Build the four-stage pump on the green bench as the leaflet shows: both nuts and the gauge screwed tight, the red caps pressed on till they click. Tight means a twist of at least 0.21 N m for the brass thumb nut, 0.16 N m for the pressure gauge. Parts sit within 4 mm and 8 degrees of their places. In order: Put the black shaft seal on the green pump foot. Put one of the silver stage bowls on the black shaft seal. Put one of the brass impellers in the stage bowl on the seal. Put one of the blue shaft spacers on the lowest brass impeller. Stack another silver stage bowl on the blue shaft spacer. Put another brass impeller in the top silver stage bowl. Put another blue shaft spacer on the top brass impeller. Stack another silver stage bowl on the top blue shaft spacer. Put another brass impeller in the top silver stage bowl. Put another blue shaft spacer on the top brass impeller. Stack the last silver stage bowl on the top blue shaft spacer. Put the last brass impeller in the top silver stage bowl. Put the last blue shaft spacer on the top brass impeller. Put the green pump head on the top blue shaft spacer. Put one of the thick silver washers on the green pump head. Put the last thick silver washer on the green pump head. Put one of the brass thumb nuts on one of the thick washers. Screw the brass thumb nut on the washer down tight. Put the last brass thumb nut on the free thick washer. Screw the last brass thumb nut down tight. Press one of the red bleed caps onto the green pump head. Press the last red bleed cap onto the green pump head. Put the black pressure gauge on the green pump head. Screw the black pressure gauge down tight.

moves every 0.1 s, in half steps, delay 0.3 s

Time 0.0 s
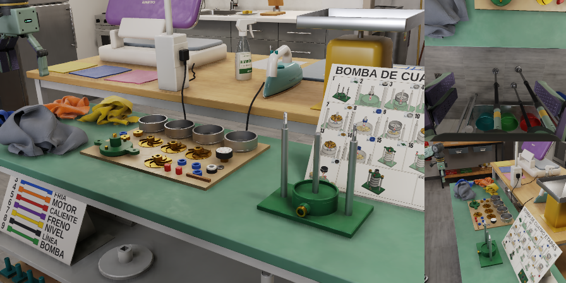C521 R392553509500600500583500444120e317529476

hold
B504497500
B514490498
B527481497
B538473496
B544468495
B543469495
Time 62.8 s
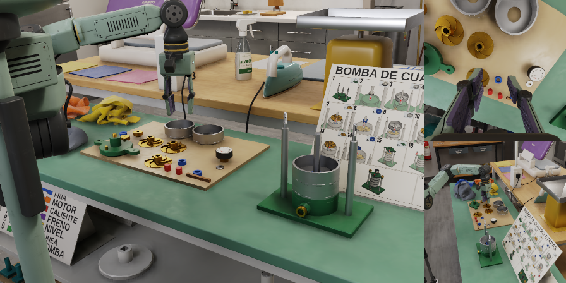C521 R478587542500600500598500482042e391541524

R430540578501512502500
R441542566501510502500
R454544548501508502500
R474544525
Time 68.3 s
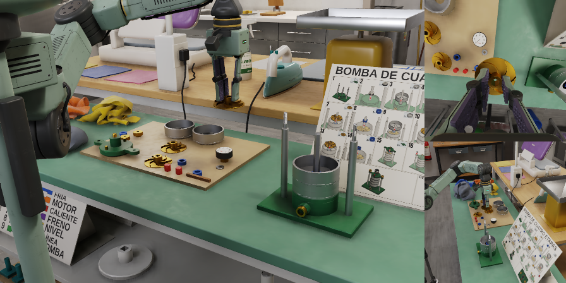C521 R512568507499600500587501450021e426527523

R572482421502506499500e594508473
R570490419500508500500e594514468
R572494418499508498500e589506459
R575498418500506497500
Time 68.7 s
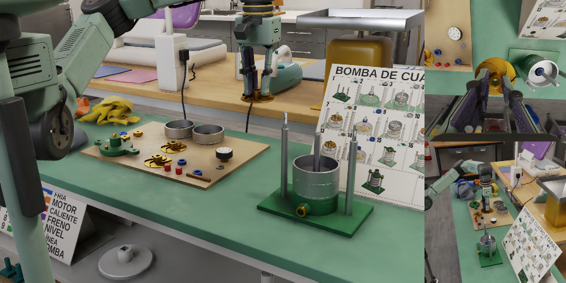C521 R528561491500600500584500446021e444522517

R570504422502506499500
R559518437
R542530457500504497500
R526540478
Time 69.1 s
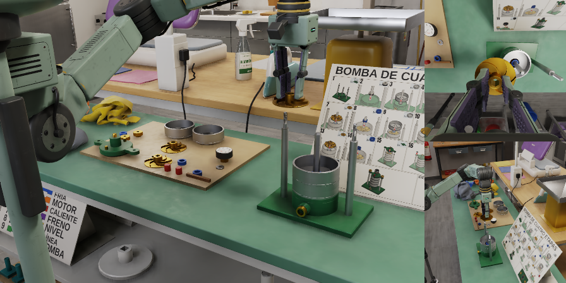C521 R541560475500600500582500442021e464524509

R510542494
R503526500
R501510502
hold
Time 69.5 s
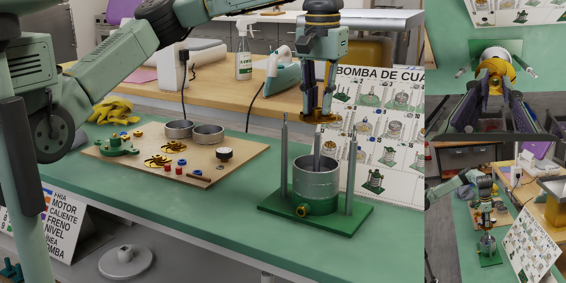C521 R553566463500600500580500439021e475526502

hold
R497506503500498500500
R494516505500496500500
R497520505
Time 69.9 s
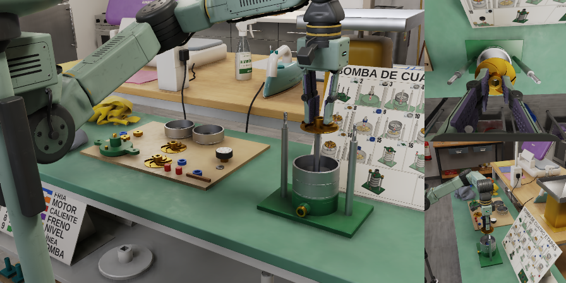C521 R554569463501600500580500439021e475528503

R501518502
R502516499
R500516500
R500512503
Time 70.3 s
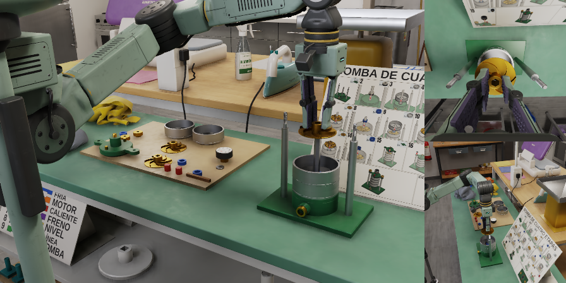C521 R553573464501600500581500441021e474529504

hold
hold
hold
R497520503
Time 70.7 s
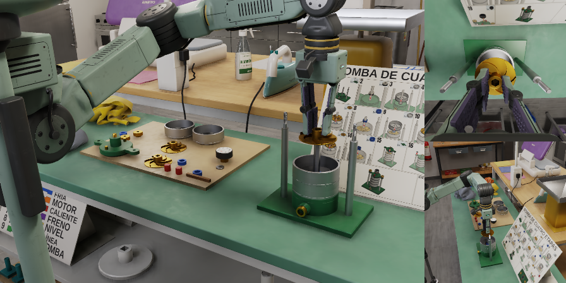C521 R553575463501600500581499441021e474531505

R497544503
R497558503
R496562501500500503500
R496558501
R495552504
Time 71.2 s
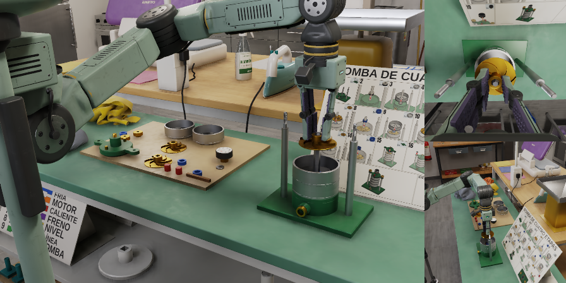C521 R553580463501600500581499441021e474532506

R496538501
R496524501
R496510501
hold
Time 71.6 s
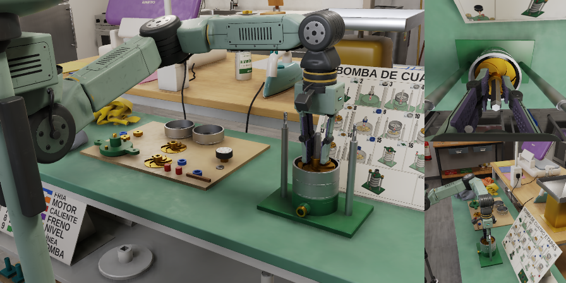C521 R553592463501600499580499441021e475538508

hold
R496504501501500502514
R496504501501500502512
hold
hold
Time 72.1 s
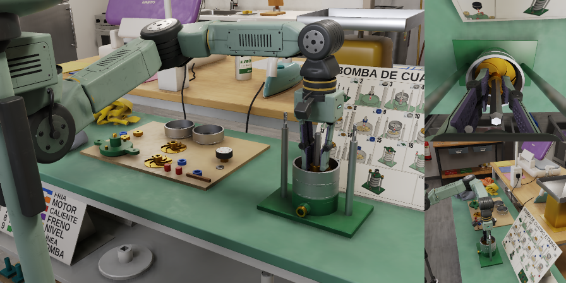C521 R553595463501600500581499441021e475539509

R500500500
hold
hold
hold
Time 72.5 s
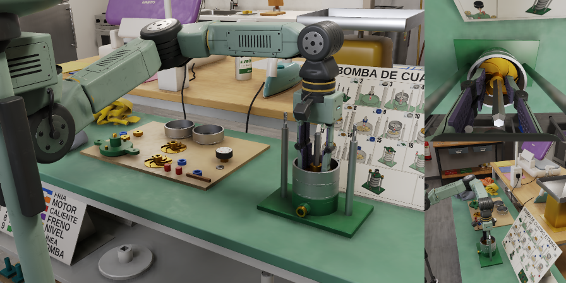C521 R553595463500600500581500441033e475539509

R500472500
R499442498
R499412498
R497398500
R496394501
R488400505500496500509
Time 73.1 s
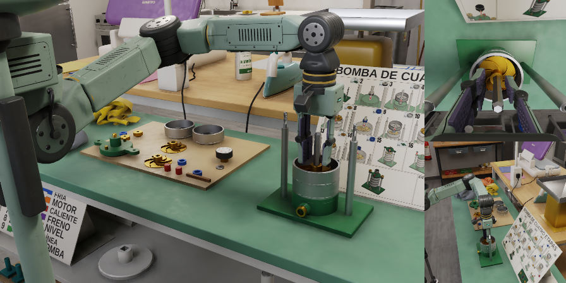C521 R553591464500600500581500441033e474537508

R463430527500480500500
R436466554500462500500e428468534
R422490572498454501500e412480548
R419498574498452501500e416508556
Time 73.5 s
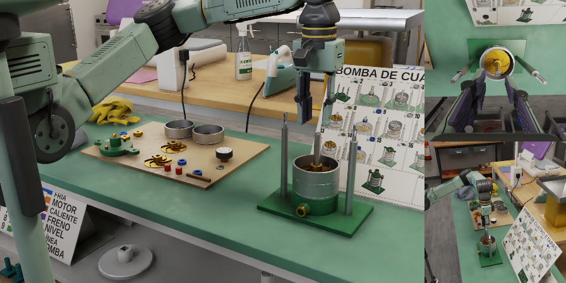C521 R551568464500600500581500442033e473527504

R419508571500450503500e417520554
R418520570501450502500e409514545
R418532570501448502500
R422540569498448501500
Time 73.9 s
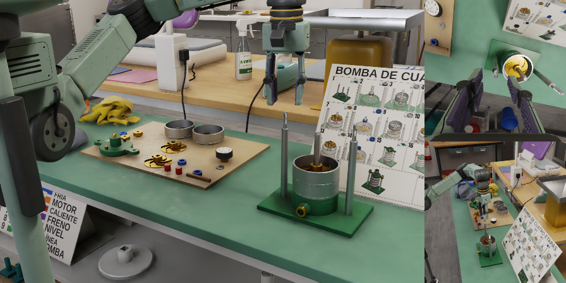C521 R536563477501600500595499468042e456524513

R429546568498450501500
R431554566498452501500
R429556565500452503500
R426556565501452502500
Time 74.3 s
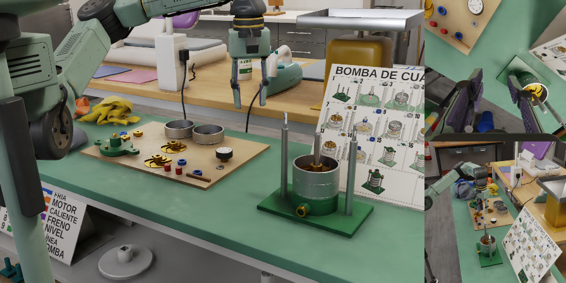C521 R519568491501600500600499506042e436527522

R428552561500452500500
R431550561500452500500
R432552562500452500500
R434552564501454502500
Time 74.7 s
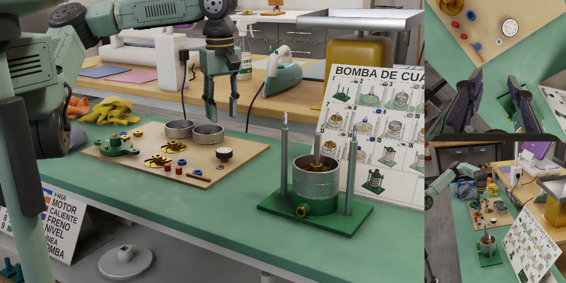C521 R504580505500600500591500541042e416531525

R432552559500454503500
R433552551500456500500
R450554534500468500500
R470554521500482500500
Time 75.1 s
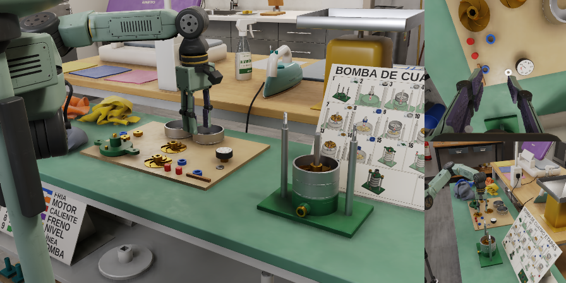C521 R489591518500600500571500570042e399535524

R489550509
R495544504
R497526503
hold
